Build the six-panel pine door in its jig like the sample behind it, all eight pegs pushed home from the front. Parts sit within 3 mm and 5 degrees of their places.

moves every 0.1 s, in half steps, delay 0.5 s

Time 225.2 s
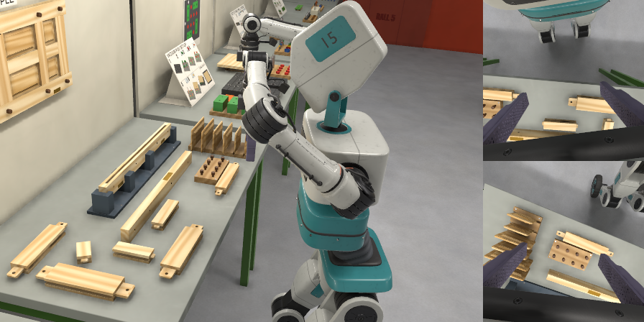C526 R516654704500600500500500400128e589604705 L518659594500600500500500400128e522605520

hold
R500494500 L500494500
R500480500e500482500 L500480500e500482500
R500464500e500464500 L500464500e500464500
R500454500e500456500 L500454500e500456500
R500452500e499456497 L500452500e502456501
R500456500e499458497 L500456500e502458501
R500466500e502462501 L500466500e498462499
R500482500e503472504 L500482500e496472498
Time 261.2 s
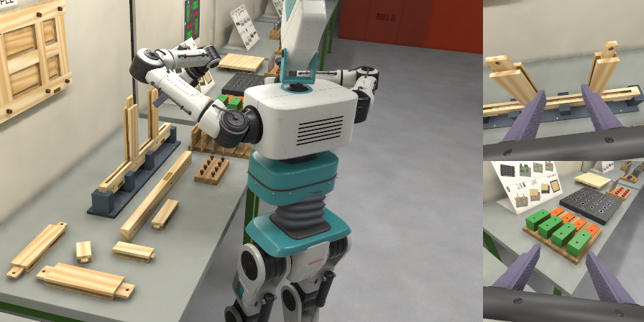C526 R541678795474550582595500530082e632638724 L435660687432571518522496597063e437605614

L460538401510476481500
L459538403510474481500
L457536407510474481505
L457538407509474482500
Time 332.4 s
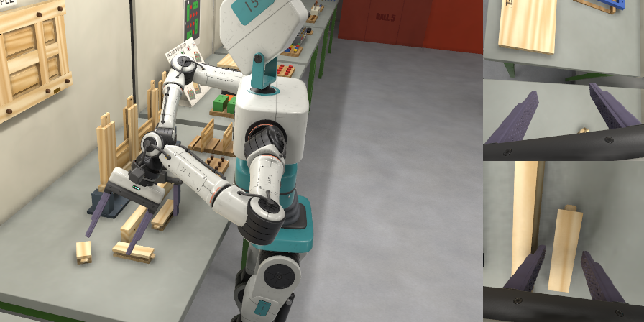C526 R453727608500600500597500476064e459623674 L434681499459588475409458504092e522644478

R500500500500500500460
R500500500500500500461
hold
R500496500
R500480500
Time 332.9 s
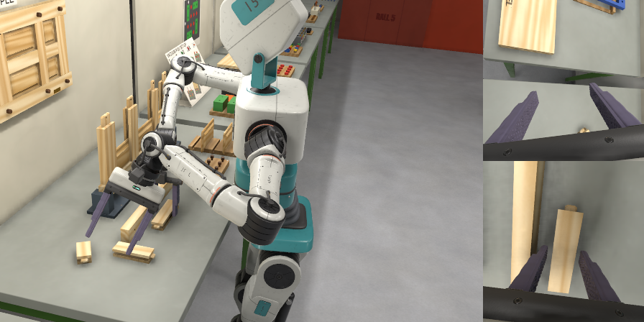C526 R453727608500600499597500476039e459624674 L434681499459588475409458504092e522644478

R500460500
R500450500
R500450500e508470506
R500468500e506478501
hold
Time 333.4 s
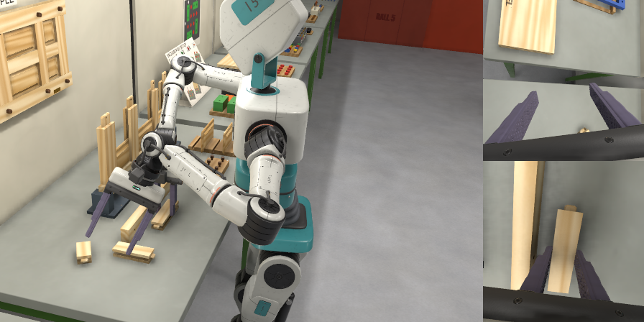C526 R453725608500600499597500476039e459623675 L434681499459588475409458504092e522644478

hold
hold
R525500495
R550500488
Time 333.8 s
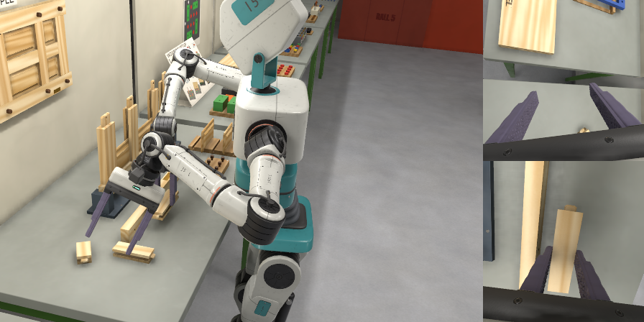C526 R453716608500600499597500476039e460618676 L434681499459587475409458504092e522644478

R555500486
R550500488
R529500493
R511498497
Re502494496
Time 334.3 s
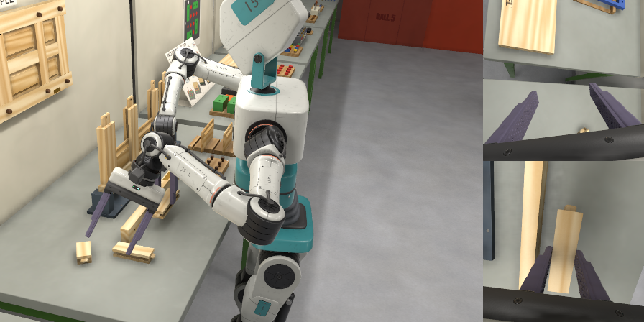C526 R455716608500600499597500476039e461617676 L434681499459588475409458504092e522644478

R500500500
hold
B499500499
B494500491
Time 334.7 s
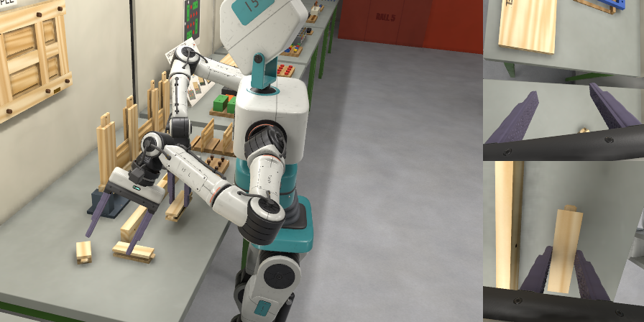C526 R465716605500600499597500476039e461615673 L434681499459588475409458504092e522644478

B485500476
L502498501 B474501459
R504498502 B465502446
L501498503 B459502438
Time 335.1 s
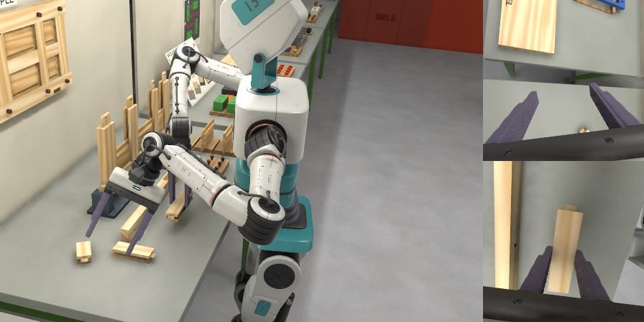C526 R465716605500600499597500476039e461615673 L434681499459587475409458504092e522644478

B458502435
R499500502 B459503436
B464502443
B471501454
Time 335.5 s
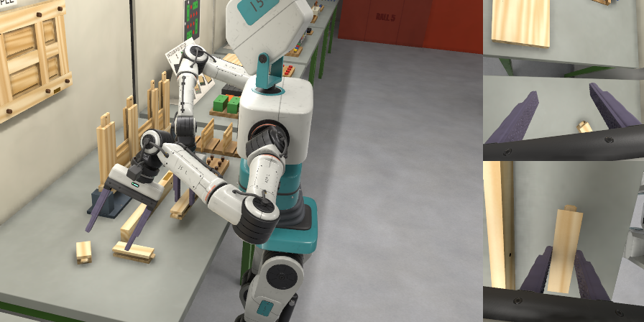C526 R470716610500600499595500470039e472615678 L432681506457588478410458510092e519644479

B480501469
R498500499 L498502499 B491501485
L499502497 B499500490
L499502497 B502500480
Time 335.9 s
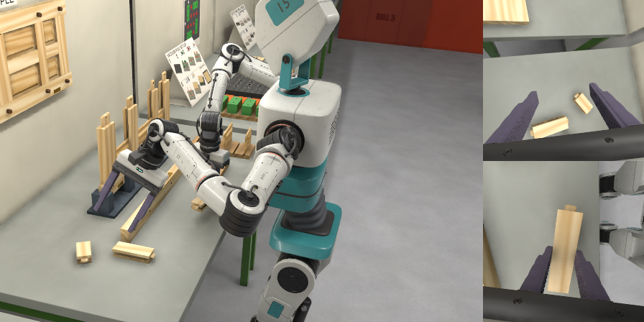C526 R489716622500600499588500452039e503615688 L431681527454588486413458527092e511644483

L499500502 B501500462
L500498504 B500500447
B499500439
B499500437
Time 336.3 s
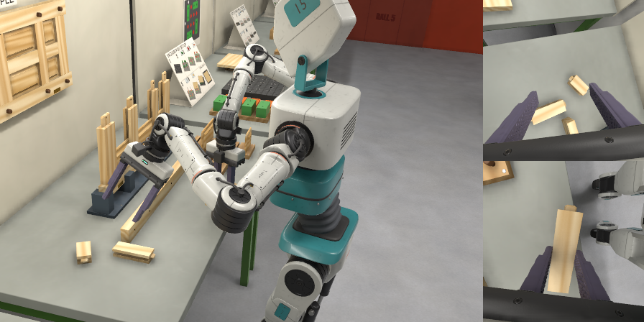C526 R500716626499600499582500443039e521615690 L433681538452587491417458536092e507644486

B500500441
B500500451
B500500466
L499500497 B500500483
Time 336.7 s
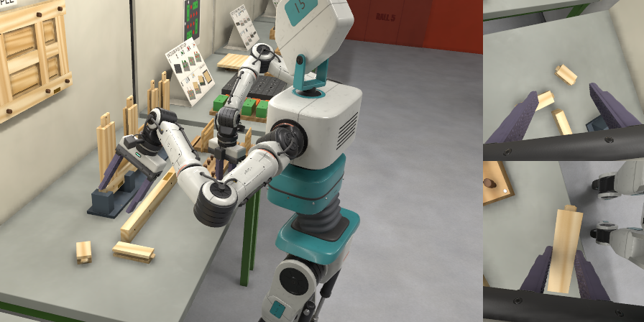C526 R501716634500600500576500435039e529615695 L425681553452587496421458544092e494644494

hold
R499500497 L500500496
hold
hold
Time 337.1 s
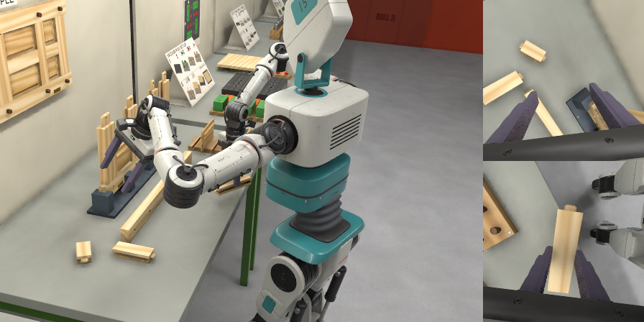C526 R508716647499600499563500422039e546615702 L418681581452588504430458558092e476644510

hold
R474472511503494511500
R446442521507490524500
R430426528510486532500
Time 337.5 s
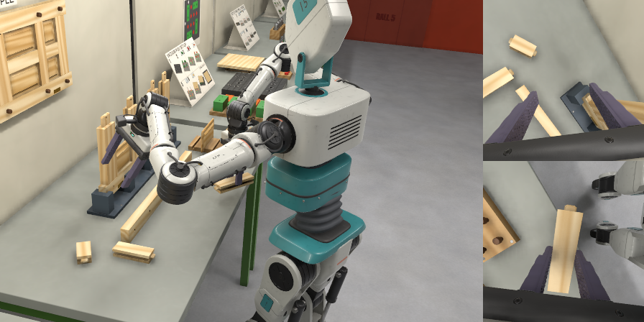C526 R509716648500600500561500421039e548615703 L418681585452588506432458560092e473644513

R423424534512484536500e530452503
R417422537515482540500e530452500
R417422537518482543500e530458500
R417422537519482544500e528464499
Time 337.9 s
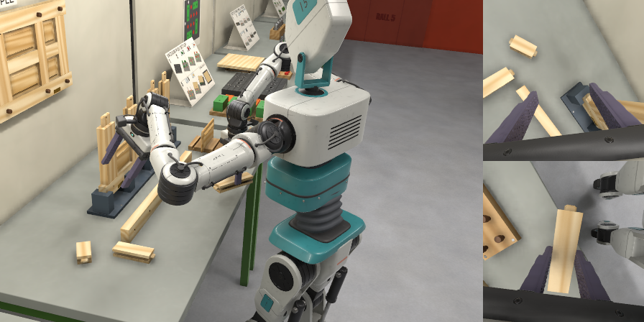C526 R506714649496600500562503422039e549613703 L418681585452588506432458560092e473644513

R417422542521482545500e525470500
R416422543524482545500e521476500
R417424542526484545500
R417424542527486546500
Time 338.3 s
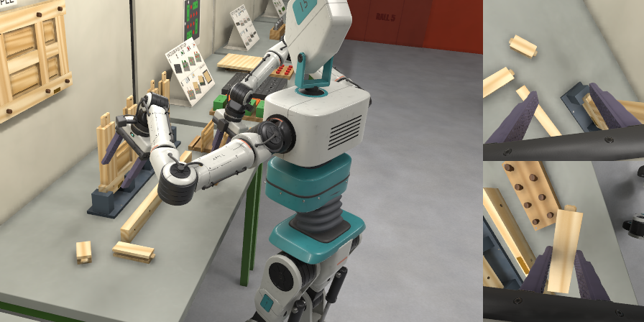C526 R490697656469595507567527431039e555603704 L418681585452587506432458560092e473644513

R418424542528486545500
R420424543530488546500
R420426543530490546500e486524509
R420428543530492546500e479532505
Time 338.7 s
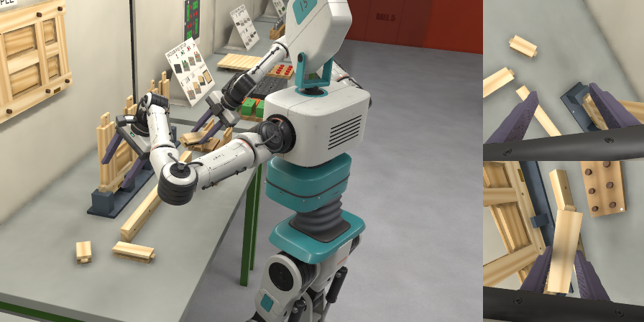C526 R471680665438577515561559447039e561597704 L418681585452587506432458560092e473644513

R419430545533494545500e474540506
R417434549530496541500e469548504
R417442549526498537500e467550498
R425468546517500523500
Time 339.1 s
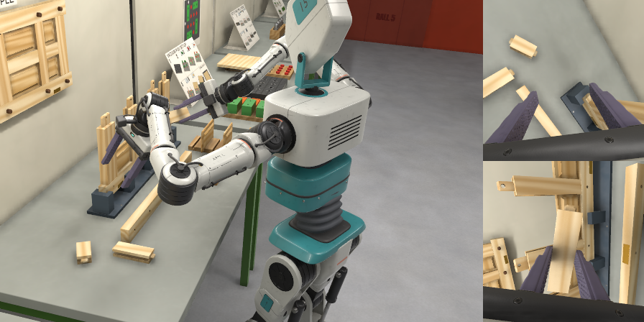C526 R453663674415548520541586469039e561598705 L418681585452587506432458560092e473645513

R439490542508500511500
R465500527
hold
R500500500
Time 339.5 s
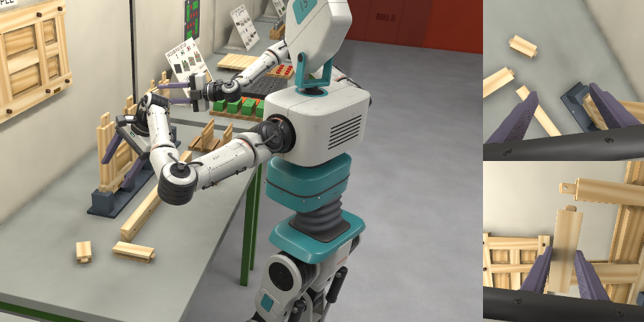C526 R433646685403509523508600494039e554608706 L418681585452587506432458560092e473645513

R500500500
R498502499
R498512499
R501524498
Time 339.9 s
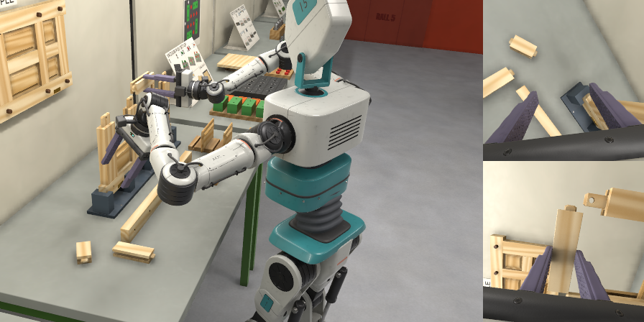C526 R422643692403500523500600500039e551614705 L418681585452588506432458560092e473645513

R500530500504502500500
R500530500508502498500e492508494
R502522501505500498500e494502494
R502516501503500499500e497506501
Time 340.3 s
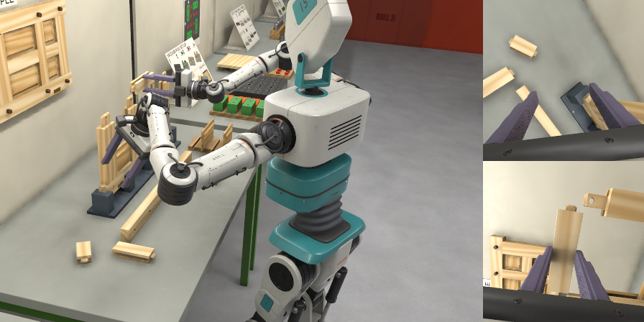C526 R422643692403500523500600500039e551614705 L418681585452587506432458560092e473645513

R500512500e497508501
R498508499e498506499
R499506497e498504499
R499502497e498502499
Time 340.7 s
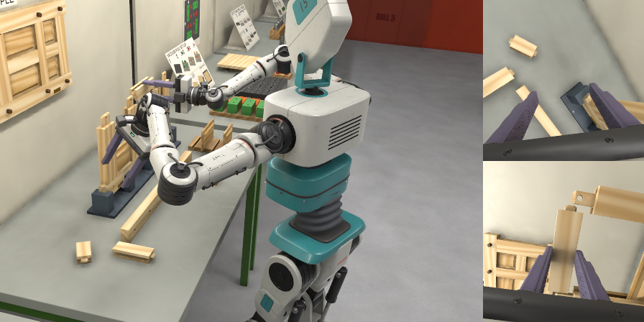C526 R422649692403500524501600503039e549617705 L418681585452588506432458560092e473645513

R499502497497500501500e498502499
hold
R501504498496500503500
R500504500495500502500
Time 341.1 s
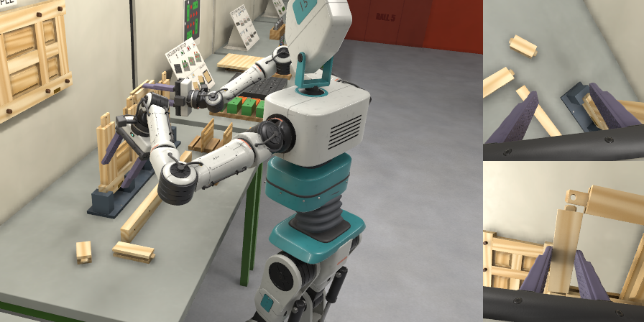C526 R422652692403500524501600504039e548618705 L418681585452588506432458560092e473645513

R499508502
R501510503497500501500
R502514501
R502514501
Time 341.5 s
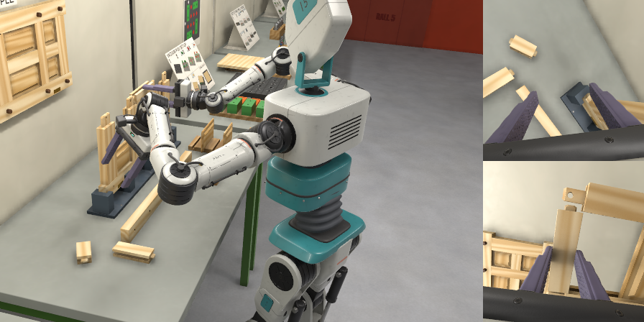C526 R422653692403500524501600503039e548619704 L418681585452587506432458560092e473644513

R500510500
hold
R500500500
hold
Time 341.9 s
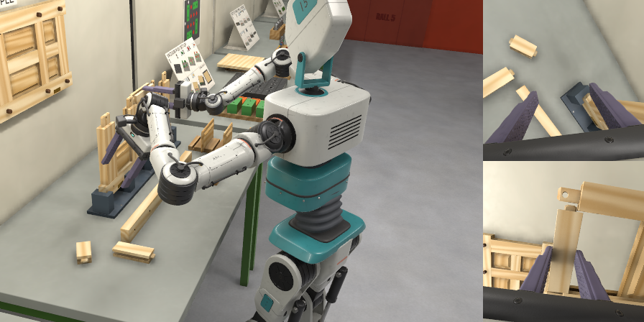C526 R422654692403500524500600500039e548621705 L418681585452588506432458560092e473644513

R500504500
R500528500
R500556500e490534497
R500568500e487546495
R500568500e490550497
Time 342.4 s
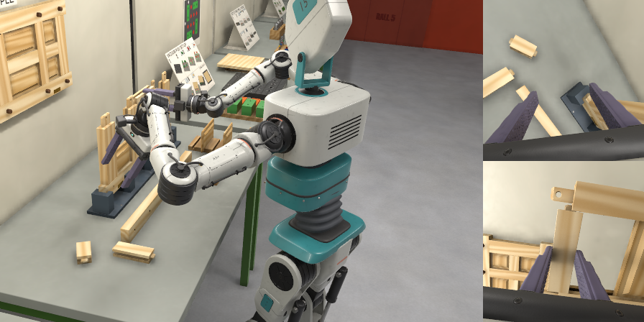C526 R422656692403500524500600500039e548622705 L418681585452588506432458560092e473644513

R500564500e489548494
R501558498e495546497
R501544498e499542502
R500530500e504536505
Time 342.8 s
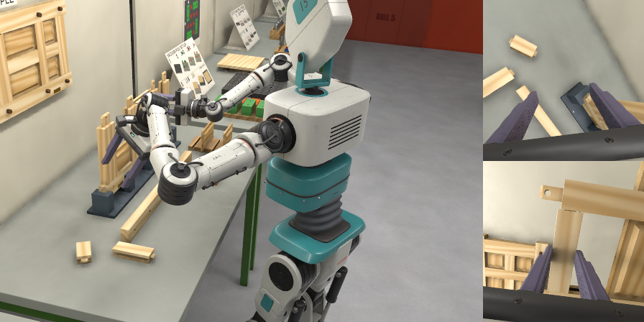C526 R422663692403500524500600500039e546626705 L418681585452588506432458560092e473644513

R500514500
hold
hold
hold
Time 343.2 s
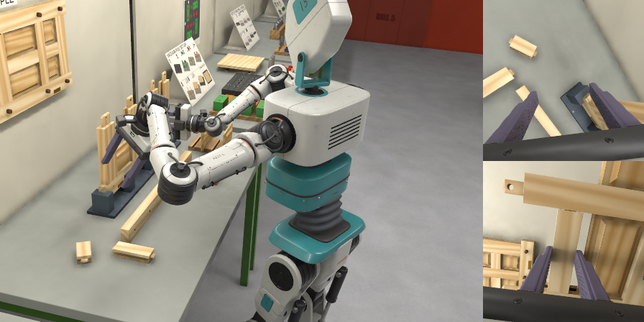C526 R422677692403500524500600500039e544637704 L418681585452587506432458560092e473644513

hold
R500500500500500500510
R500500500500500500508
hold
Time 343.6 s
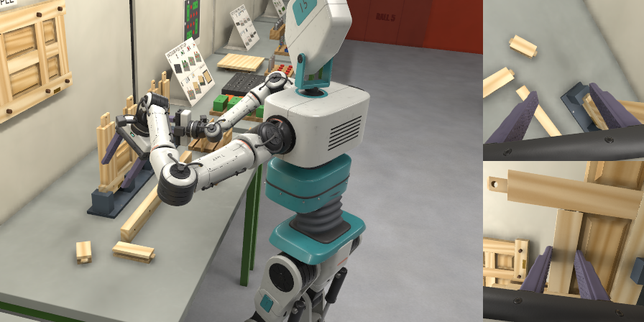C526 R422681692403500524500600500039e545642705 L418681585452587506432458560092e473645513

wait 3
R502500501 L501500498501498498500
R514500499 L512498490507484495500
R528498495 L522496480515468490500
R547498489 L528502474519456485500
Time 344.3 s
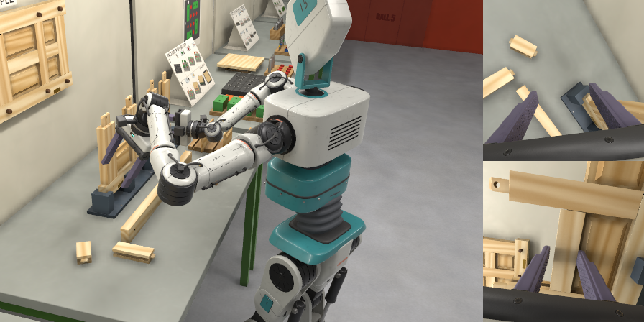C526 R422681692403500524500600500047e545642705 L418681585452587506432458560092e473645513

R556498485 L526512473520452484500
R536500492 L522520471520450484500
R511500497 L519524469518450483500
L517528468516450483500
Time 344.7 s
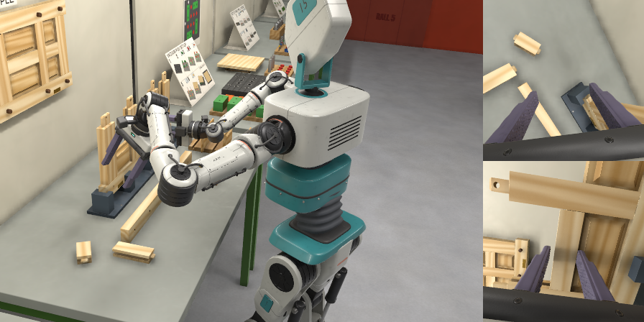C526 R424681691403500524500600500047e545642706 L420681583454589506426458552092e474645513

L518530471515450485484
L518534471513448484500e522506485
L516536470513448484472e520500488
L514538469511448483500e520510488
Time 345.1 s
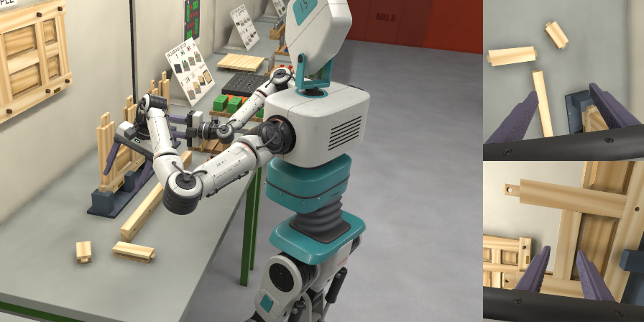C526 R433681689403500524500600500047e549640711 L425683577463593505408463514092e477649511

L514540469510448485500e519508490
L513542471508448486500e521502486
L513546471508448486500
L513548471506446485500
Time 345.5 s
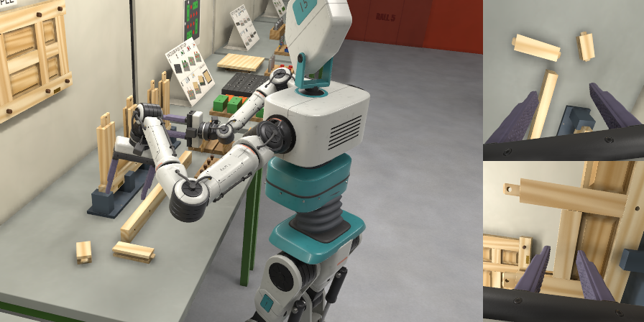C526 R433681689403500524500600500047e549640710 L429690571473596503407475474092e481653508

L513550471504446484500
L512554473503446486500e514512494
L514558474502448488500e515506492
L512558477501452489500e511492492
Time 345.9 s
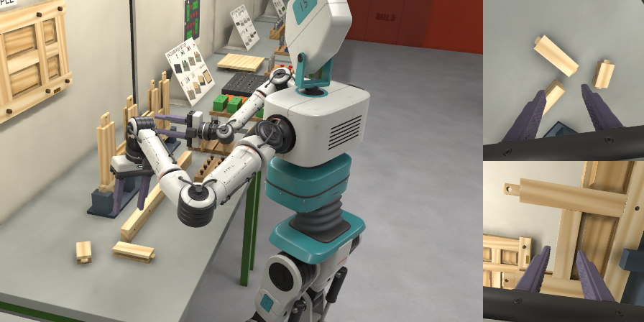C526 R433681689403500524500600500047e549640710 L432700564483599502423488437064e486654505

L510552481500460491500
L506532489498478495500
hold
L499500502500500500500
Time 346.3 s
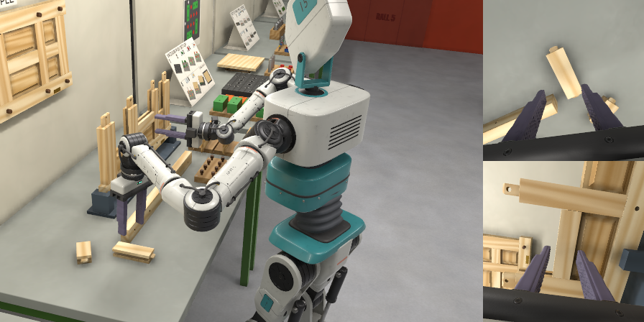C526 R433681689403500524500600500047e549640710 L435713557496600500459498409064e490656503

hold
L498500499
L498512499
L499524502
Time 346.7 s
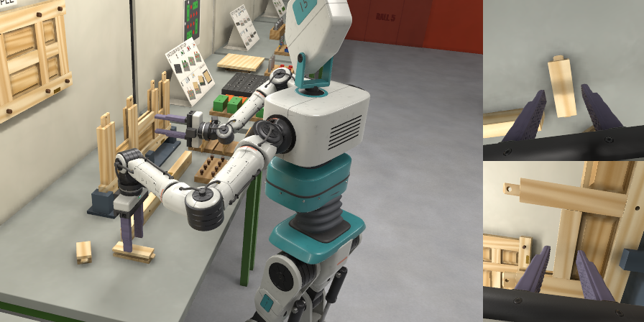C526 R433681689403500524500600500047e549640710 L437721554500600499477499403064e491654503

L499528502
L500528500
L500518500502500501500
hold
hold
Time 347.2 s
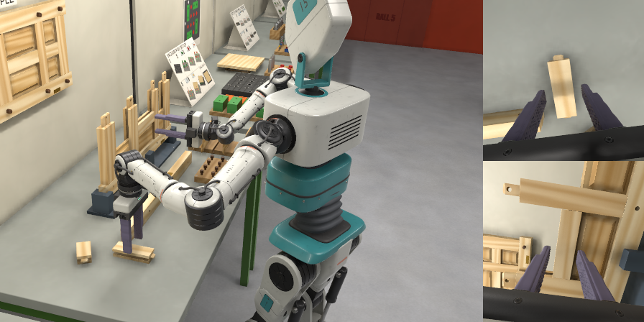C526 R433681689403500524500600500047e549640710 L437722554500600500477500403064e490654503

L500498500500500500460
L500500500500500500460
L500500500500500500460
hold
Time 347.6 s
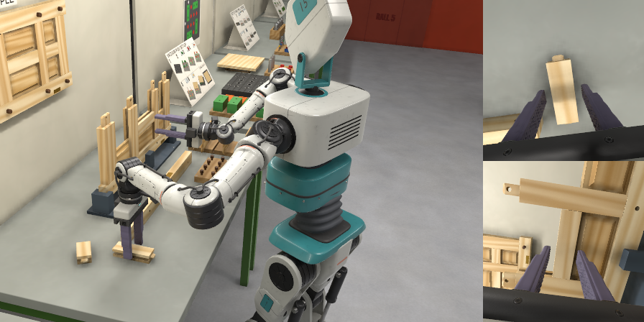C526 R433681689403500524500600500047e549640710 L436727555500600500476500403064e490654503

L500500500500500500460
L500500500500500500490
L500496500500500500490
L500480500500500500490
L500460500e502506501
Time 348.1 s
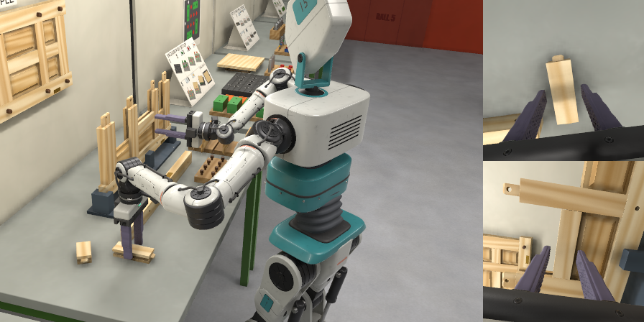C526 R433681689403500524500600500047e549640710 L436727555500600500476500403041e490654503

R502500501 L500450500e499504502
L500450500e496502503
L500470500
L500490500
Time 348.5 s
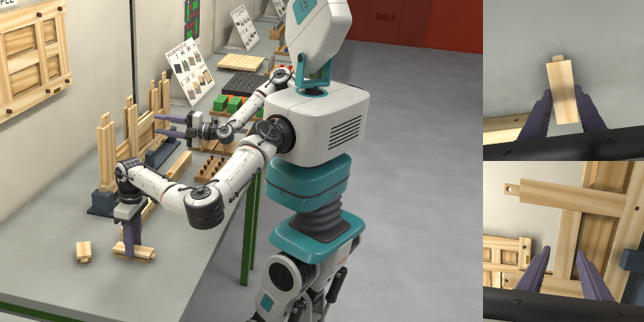C526 R433681689403500524500600500047e549640710 L436727555500600500476500403039e490654503

hold
hold
L496466512501506507500
L492430523502514513500
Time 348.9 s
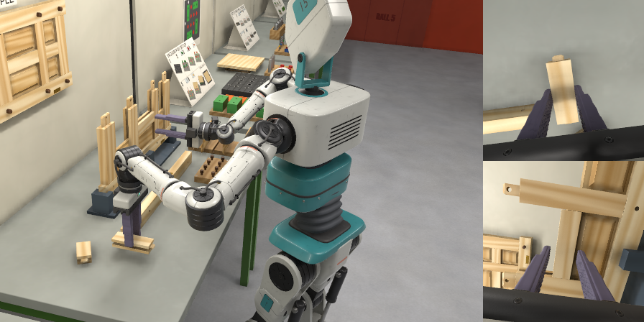C526 R433681689403500524500600500047e549640711 L436717555500600500476500403039e491655503

L492412532502518517500
L488408539503522520500e481498510
L487406545503524524500e474492515
L486408552502526526500e468484517
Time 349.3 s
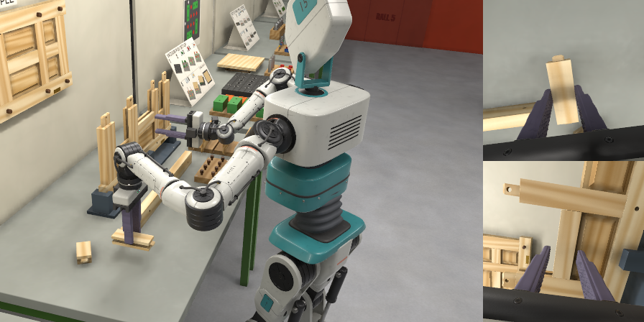C526 R433681689403500524500600500047e549640711 L436715555500600500476500403039e490655503

L486412556499526527500
L484414560500528530500
L482416563496530532500
L482416567495530534500
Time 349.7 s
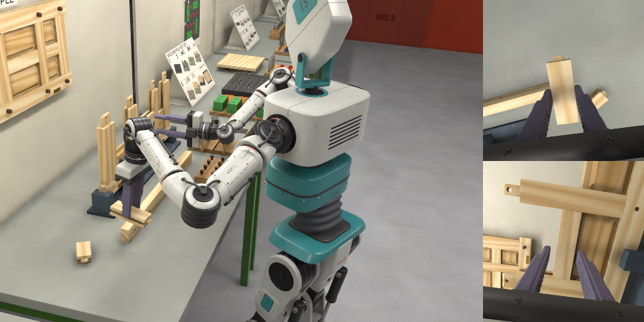C526 R433681689403500524500600500047e549640711 L434695562485599503462497408039e488654504

L482420572495530536500
L481422574493530539500
L480426575490530540500
L481430578487530541500
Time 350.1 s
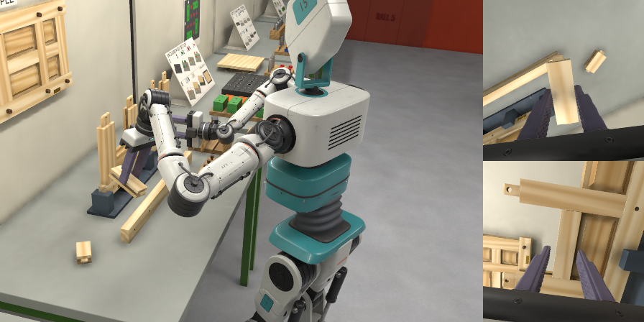C526 R433681689403500524500600500047e549640711 L431676575465593508445486418039e481649508

L480436580485528542500
L481440578484526543500e472450544
L481446578484524543500
R500500500 L482452576481522544500
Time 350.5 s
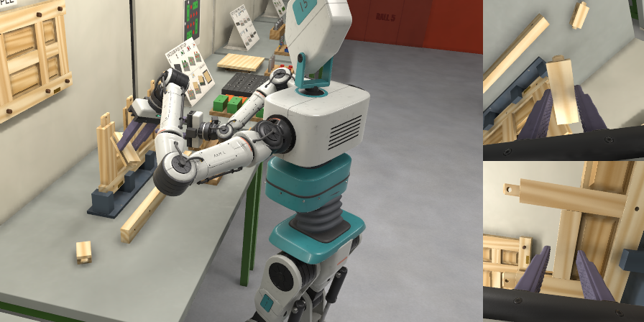C526 R433681689403500524500600500047e549640711 L426658591442581513435464433039e472639514

L479462577479520543500
L479466577478518545500
L480476575476514544500e478470567
L481488574475512543500e480474571
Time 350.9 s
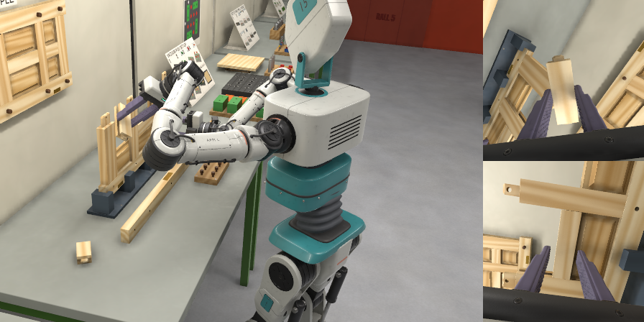C526 R433681689403500524500600500047e549640711 L422644608423561518439436453039e464628524

L479502573474510545500e480484575
L478520570475508543500e478498579
L478536558479506539500e482510576
L481546544484504530500e486514560
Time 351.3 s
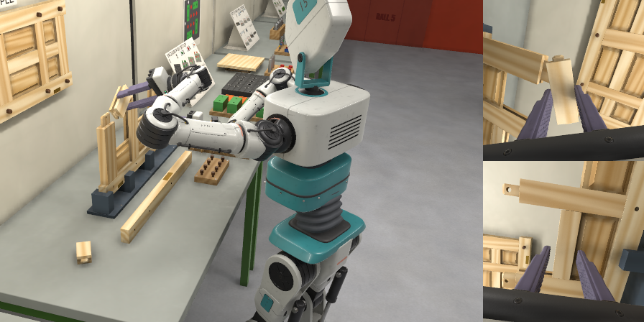C526 R433681689403500524500600500047e549640710 L417636625409536522459413474039e458620537

L489530524492502516500
L499510506497500505500
hold
hold
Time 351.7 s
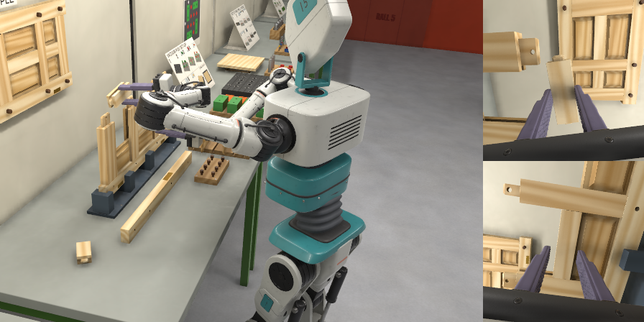C526 R433681689403500524500600500047e549640711 L413638641403509523489401494039e453616554

hold
hold
L498510499
L496524500503500499500
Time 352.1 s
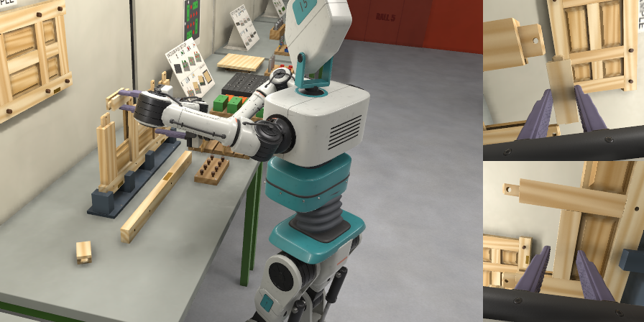C526 R433681689403500524500600500047e549640711 L411643646403500524500400500039e451618563

L497530501508500498500
L500528500510500498500
L502524501505500498500
L502518501
L500512500501500498500
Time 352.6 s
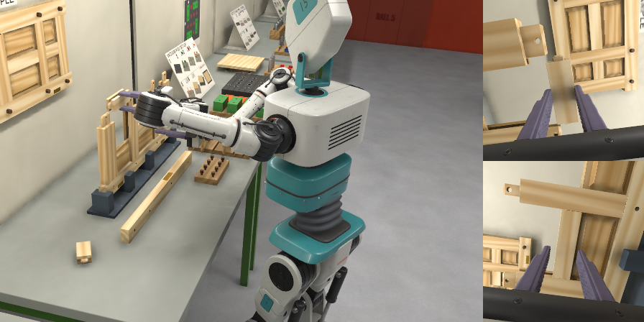C526 R433681689403500524500600500047e549640711 L410646645403500524500400499039e451620564

L499508497
hold
L500502496
L499502497497500501500
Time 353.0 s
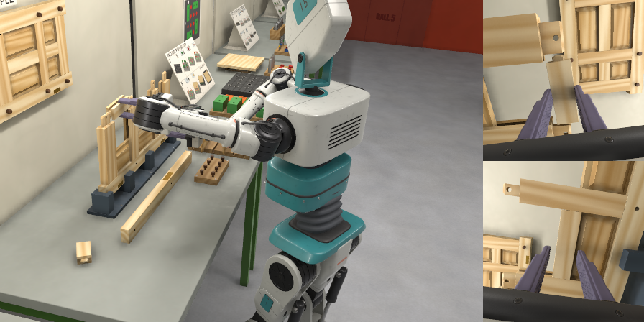C526 R433681689403500524500600500047e549640711 L410651646403500524499400495039e450622565

L498502499496500503500
L500504500495500502500
L500506500493500501500
L502508501495500502500
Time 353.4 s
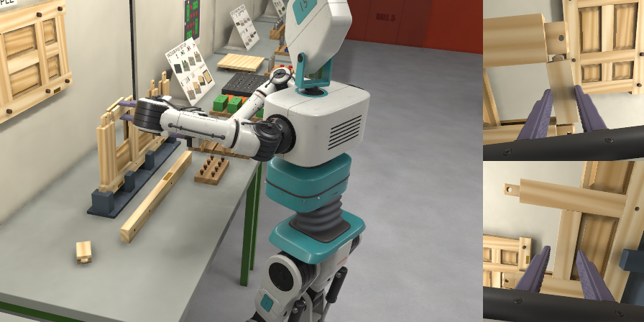C526 R433681689403500524500600500047e549640711 L410652645403500524498400494039e450623565

L501510503
L499514502497500501500
L499514502
L500508500
